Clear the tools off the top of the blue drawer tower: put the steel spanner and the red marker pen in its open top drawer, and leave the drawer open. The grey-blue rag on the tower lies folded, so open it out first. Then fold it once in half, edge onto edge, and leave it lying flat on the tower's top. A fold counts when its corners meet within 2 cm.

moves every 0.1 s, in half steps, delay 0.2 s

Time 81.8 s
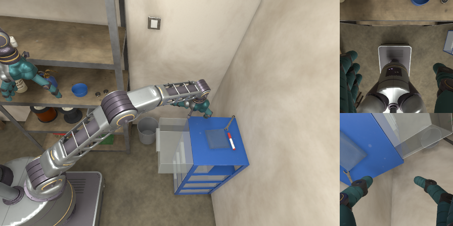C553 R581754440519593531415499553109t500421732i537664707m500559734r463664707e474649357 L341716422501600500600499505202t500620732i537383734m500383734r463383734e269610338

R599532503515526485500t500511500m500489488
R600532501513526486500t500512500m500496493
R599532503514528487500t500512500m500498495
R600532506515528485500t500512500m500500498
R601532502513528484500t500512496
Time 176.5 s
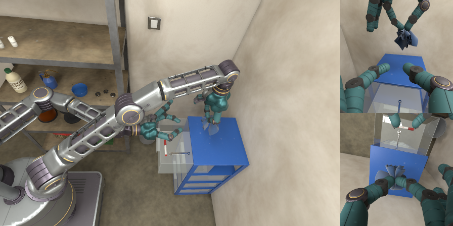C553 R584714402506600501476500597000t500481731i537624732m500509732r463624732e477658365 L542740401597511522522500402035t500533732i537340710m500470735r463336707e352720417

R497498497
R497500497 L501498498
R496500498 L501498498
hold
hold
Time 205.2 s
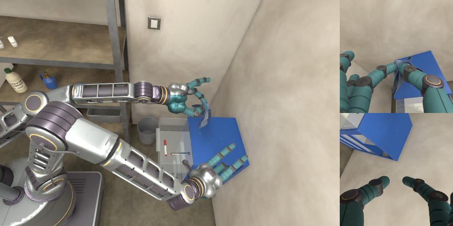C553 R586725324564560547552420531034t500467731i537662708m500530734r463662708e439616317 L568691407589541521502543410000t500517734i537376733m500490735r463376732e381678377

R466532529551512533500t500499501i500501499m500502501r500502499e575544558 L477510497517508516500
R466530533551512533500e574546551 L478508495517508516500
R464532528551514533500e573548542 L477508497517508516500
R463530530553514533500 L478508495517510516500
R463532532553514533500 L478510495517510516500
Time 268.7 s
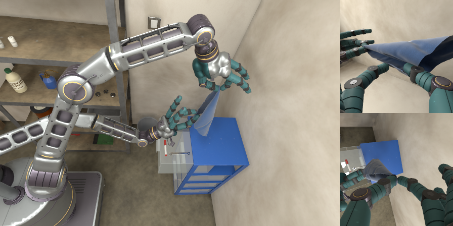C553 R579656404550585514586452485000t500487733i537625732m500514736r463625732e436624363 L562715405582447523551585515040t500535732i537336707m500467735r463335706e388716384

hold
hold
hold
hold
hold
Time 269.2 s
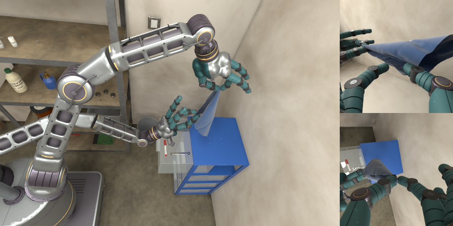C553 R579655404550585514586452485000t500487733i537625732m500514736r463625732e436624363 L562715405582447523551585515040t500535732i537336707m500467735r463335706e388716384

hold
hold
hold
hold
hold
hold
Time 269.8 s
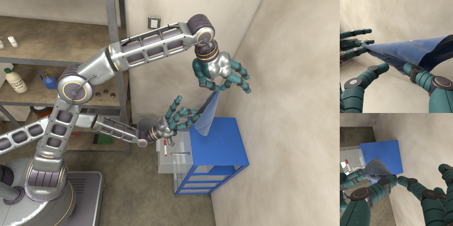C553 R579656404550585514586452485000t500487733i537625732m500514736r463625732e436624363 L562715405582447523551585515040t500535732i537336707m500467735r463335706e388716384

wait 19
L495498496
L493500491
L493502491
L493502491t500498500m500503500
L498504495t500499500m500503499
L501506498t500495499i500505505m500508498r500503503
L503506499t500496500i500499500m500504500r500501500
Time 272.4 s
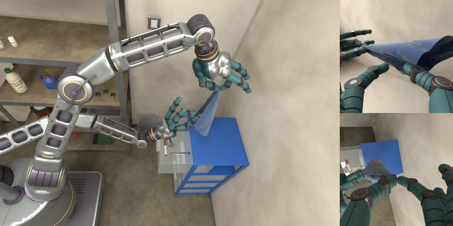C553 R579655404550585514586452485000t500487733i537625732m500514736r463625732e436624363 L562716404582447523550585515038t500535732i537336707m500469735r463335706e388716384

L503506499t500493501m500506501
L503504497t500489501i500498498m500509501r500498498
L503504497t500498499i500500499m500503499r500499499
L503504499t500492497i500503503m500512496r500505505
L502506501t500488495i500507506m500519493r500510508
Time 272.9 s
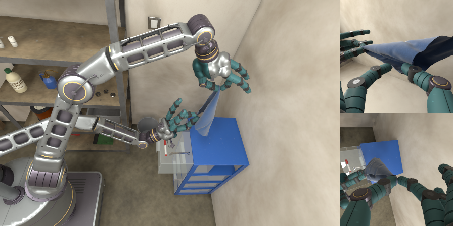C553 R579656404550585514586452485000t500487733i537625732m500514736r463625732e436624363 L563719404582447523551585515023t500528732i537337707m500476735r463337707e389719382

Lt500486496i500509507m500519493r500510508
L496498498i500512509r500510508
Li500510508m500510497r500510507
Lt500492497i500511507m500510496r500511507
Li500509506m500511496r500511507
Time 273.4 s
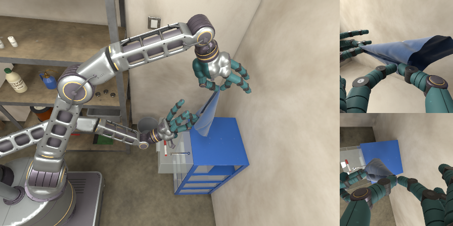C553 R579656404550585514586452485000t500487733i537625732m500514736r463625732e436624363 L564720404582447523551585515000t500518729i537349718m500490730r463347715e390721381

Lt500491497r500511507
Li500507504r500511506
Li500505503r500511506
Li500504502m500512496r500510505
Li500503502m500512495r500508504
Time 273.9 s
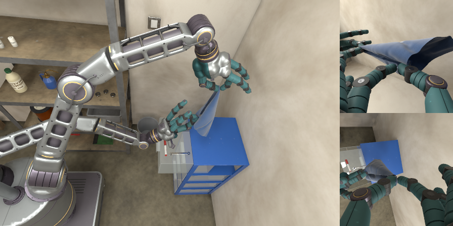C553 R579656404550585514586452485000t500487733i537625732m500514736r463625732e436624363 L564720404582447523551585515000t500518730i537363727m500490731r463366727e390721381

Lt500490496
Li500502501m500512495r500503501
Li500500499
Li500500499
Li500502501
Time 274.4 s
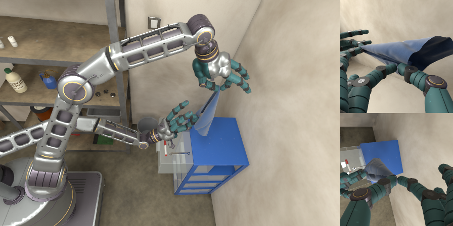C553 R579656404550585514586452485000t500487733i537625732m500514736r463625732e436624363 L564720404582447523551585515000t500518730i537367729m500490731r463375732e390721381

Li500506502
hold
Li500504502
Li500503501
hold
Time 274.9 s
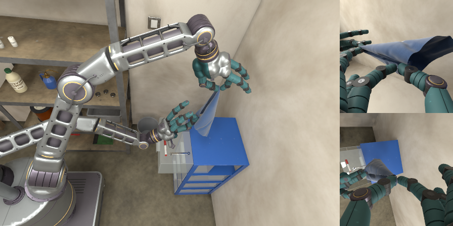C553 R579656404550585514586452485000t500487733i537625732m500514736r463625732e436624363 L564720404582447523551585515000t500518730i537373731m500490731r463376732e390721381

hold
hold
hold
hold
hold
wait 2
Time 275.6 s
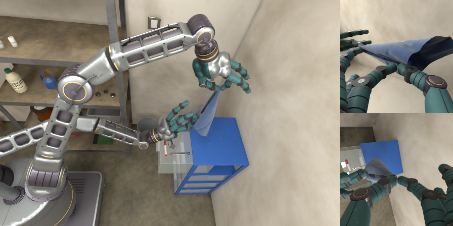C553 R579656404550585514586452485000t500487733i537625732m500514736r463625732e436624363 L564720404582447523551585515000t500518730i537376732m500490731r463376732e390721381

hold
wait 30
R508500497494490498500 L498494495491504501500
R519504495489478495500 L501492494483508504500
R527508492485474494500 L501492494481510505500
R527508492485474494500 L501492494480510502500
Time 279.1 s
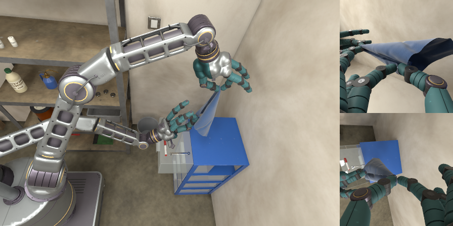C553 R581656404550585514587451492000t500487733i537625732m500514736r463625732e437625363 L564720404582449524551586510000t500518730i537376732m500490731r463376732e390720382

R525506493486474492500 L499490491481512503500
R525506493488474493500 L501490494481512503500
R524504495488474493500 L498492495481510503500
R527506494486474492500 L501492494481510505500
R527508494487476490500 L501492494481512505500
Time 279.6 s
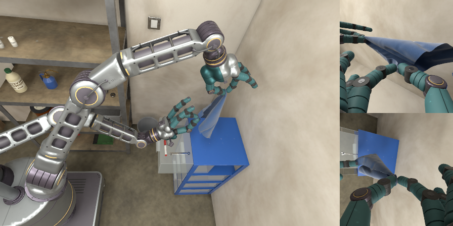C553 R589659403550585515583448521000t500487733i537625732m500514736r463625732e444628362 L565719403586456525547587488000t500518730i537376732m500490731r463376732e387715386

R527506494487476490500 L501490494481512503500
R534510493485474489500 L502490490479510504500
R542518488483472488500 L509488484476510505500
R547524485484470487500 L511488479474510504500
R547520485483470484500 L510490481474510504500
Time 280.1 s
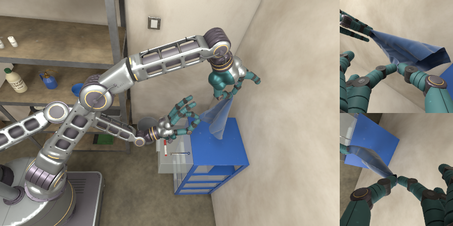C553 R598662402552584516570447548000t500487733i537625732m500514736r463625732e451633362 L566719402590465524542584466000t500518730i537376732m500490731r463376732e383711389

R546518485483470484500 L509488480474510504500
R545518486482470486500 L508486482474510504500e500500500
R547520485482472486500 L510486482473510506500e499500502
R547524485483472484500 L510488482473508506500
R546530485485472485500 L511488479474508504500
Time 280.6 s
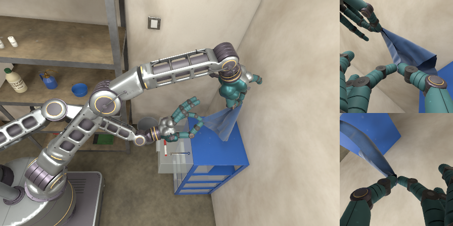C553 R611669399556581517546452575000t500487733i537625732m500514736r463625732e459637361 L570717397594475524534574442000t500518730i537376732m500490731r463376732e382707390

R544534479482474486500 L513488469474508504500
R544536478482474486500e528528505 L516488468473508506500
R545538480482474486500 L516488468472506505500
R544538478482476486500 L515488469472506505500
R544538478482476486500 L514490467473508506500
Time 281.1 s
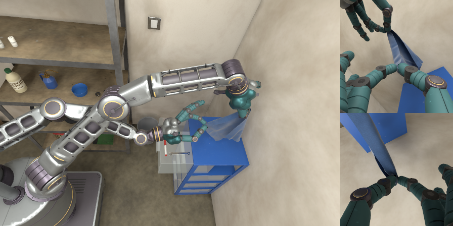C553 R624679395560578519519463591000t500487733i537625732m500514736r463625732e466642360 L575716390597486522526558423000t500518730i537376732m500490731r463376732e382705389

R544538478480474485500 L513490469473508506500
R544538479482474486500 L513490469474506504500
R539540475485480489500 L515490465474504504500
R531544472486486492500 L515490461474502504500
R526548470488488493500 L514490458476502505500
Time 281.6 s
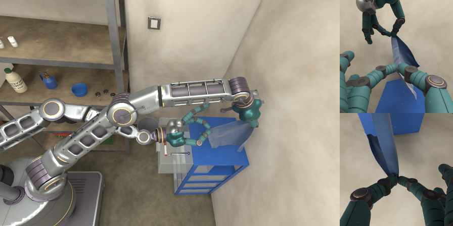C553 R637690390563575520492480598000t500487733i537625732m500514736r463625732e473649358 L579715383598496519519536409000t500518730i537376732m500490731r463376732e384701385

R526548470488488493500 L514490462476502505500
R526546470488488493500 L514490462473502506500
R527546472487488495500 L513492460473500506500
R526548470487488495500 L513492460476500505500
R525544472489488495500 L514494462478502506500
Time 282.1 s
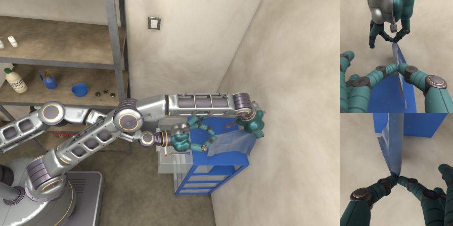C553 R646704383564575519479493597000t500487733i537625732m500514736r463625732e479655356 L584713372599505516516512402000t500518730i537376732m500490731r463376732e388697378

R515524480 L507492479486500503500
R501504492499498497500
hold
hold
hold
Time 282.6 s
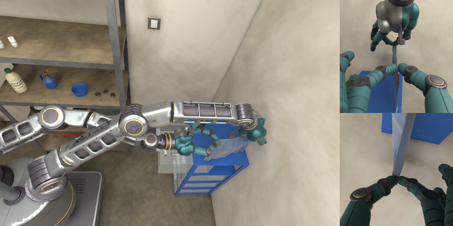C553 R651713378564574519472500596000t500487733i537625732m500514736r463625732e483659354 L587713367598510515515499401000t500518730i537376732m500490731r463376732e391694372

R500498496 L498498495
hold
hold
hold
hold
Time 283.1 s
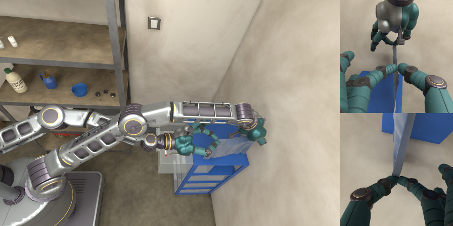C553 R651712378564574519472500596000t500487733i537625732m500514736r463625732e483659354 L587713366598510515515500401000t500518730i537376732m500490731r463376732e391694372

hold
hold
hold
hold
hold
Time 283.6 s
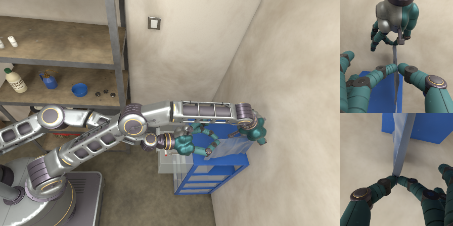C553 R651712378564574518472500596000t500487733i537625732m500514736r463625732e483659354 L587713366598510515515500401000t500518730i537376732m500490731r463376732e391694372

R496496498
hold
hold
hold
hold
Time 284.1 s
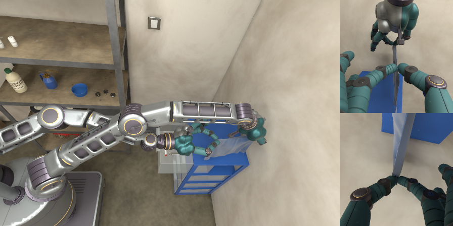C553 R651712378564574519472500596000t500487733i537625732m500514736r463625732e483659354 L587713366598510515515500401000t500518730i537376732m500490731r463376732e391694372

hold
hold
hold
hold
hold
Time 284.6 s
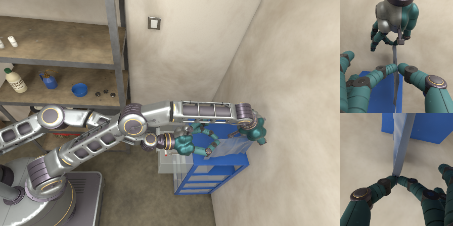C553 R651712378564574519472500596000t500487733i537625732m500514736r463625732e483659354 L587713366598510515515500401000t500518730i537376732m500490731r463376732e391694372

hold
hold
hold
Lm500513495
hold
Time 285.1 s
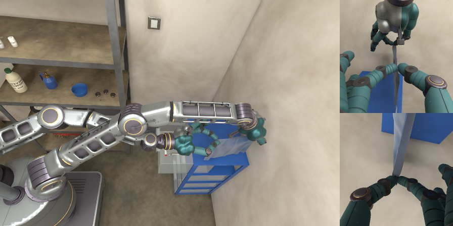C553 R651712378564574519472500596000t500487733i537625732m500514736r463625732e483659354 L587713366598510515515500401000t500518730i537376732m500490731r463376732e391694372

hold
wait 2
R496512505500502500500 L495512507499500502500
R495530511 L496528514
R496540516500504500500 L498536521501498503500
R494538515e506524527 L497536518501498503500
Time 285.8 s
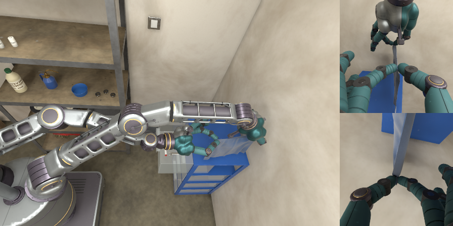C553 R650713379564574518472500596000t500487733i537625732m500514736r463625732e483659354 L587714367598511515516500401000t500518730i537376732m500491732r463376732e391694372

R490528524500502500500e506526527 L492528525501498503500
R488518534 L487522536499496502500
R487516540497500501500 L488516543499496502500
R489516541 L489518541
R488518543499498502500 L489520541501498503500
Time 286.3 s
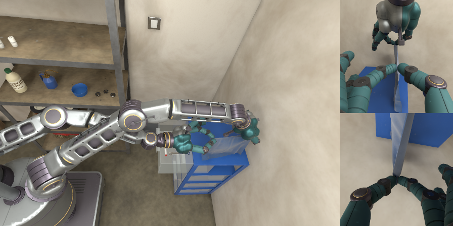C553 R650723385564574517474500597000t500487733i537625732m500514736r463625732e481661360 L586723375598513517518500402000t500518730i537376732m500491732r463376732e391699375

R489518541 L488520543499496502500e502522505
R487526540501496503500 L488524545499496502500e504526506
R487532547 L486534548498494504500e505526504
R489536547500496500500 L488540549500494504500
R488536549500496500500 L489538547500496504500
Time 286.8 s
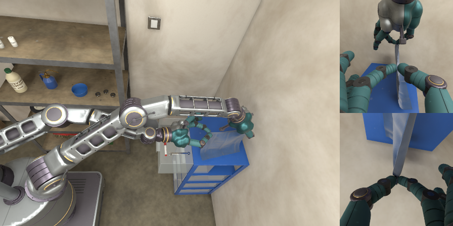C553 R647730397563576517473501596000t500487733i537625732m500514736r463625732e481664365 L584730387597514520520500402000t500518730i537376732m500491732r463376732e389702379

R486538544500496500500 L488538549498496504500
R485534546500496500500 L486538548498494504500
R487536547500496500500 L486538548500494504500
R489536547501496503500 L487538547501494503500
R488538545502496501500 L487540547499494502500
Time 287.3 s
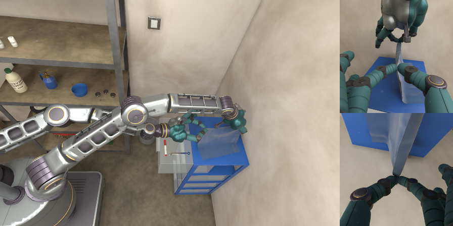C553 R645741410562576519470501595000t500487733i537625732m500514736r463625732e481668372 L582742401595518524524500403000t500518730i537376732m500491732r463376732e388707383

R486540542501496498500 L487542547498494504500
R486538544501496498500 L487542547499494502500
R485538546501496498500e509544525 L488542545499494502500
R488542545501496498500e509548525 L488546545501494503500
R488542543501496498500e508546521 L488542545501494503500
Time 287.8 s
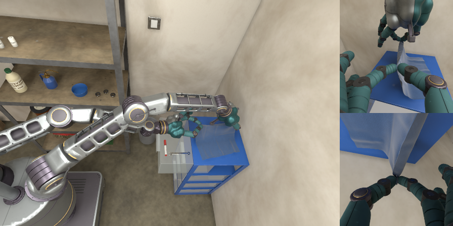C553 R642752423561577521467501594000t500487733i537625732m500514736r463625732e481674377 L579753415594521528529500404000t500518730i537376732m500491732r463376732e387714385

R488540543501496498500e510546517 L486542544499494502500
R486536542503496499500e510546517 L486540542499494502500
R489532532503496499500 L488534534499494502500
R493522521 L490528524
R494518515 L490522518499496502500
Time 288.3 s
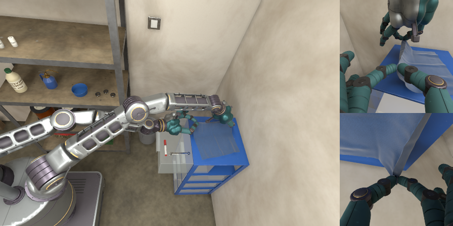C553 R640765436560576523464500593000t500487733i537625732m500514736r463625732e481682383 L577766428592523532533500406000t500518730i537376732m500491732r463376732e388723385

R492518518500498500500 L490522518501494503500
R492520518500496500500 L492524518
R494520515 L491522516499496502500
R495512507 L492510509
R495498502
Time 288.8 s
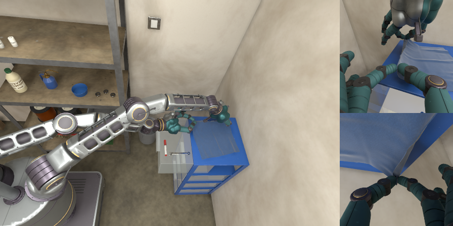C553 R639772442560576525462500592000t500487733i537625732m500514736r463625732e481687385 L576774434591524535536500407000t500518730i537376732m500491732r463376732e390728382

L493498497
hold
hold
hold
hold
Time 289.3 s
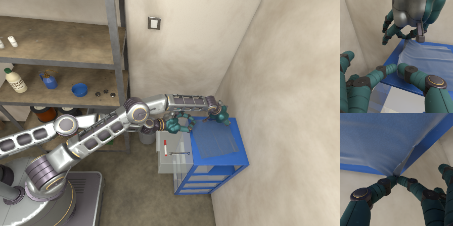C553 R639774444560576525461500592000t500487733i537625732m500514736r463625732e481688386 L576775436590525536537500407000t500518730i537376732m500491732r463376732e390729381

L492498494
R500492496 L490498493
hold
hold
hold
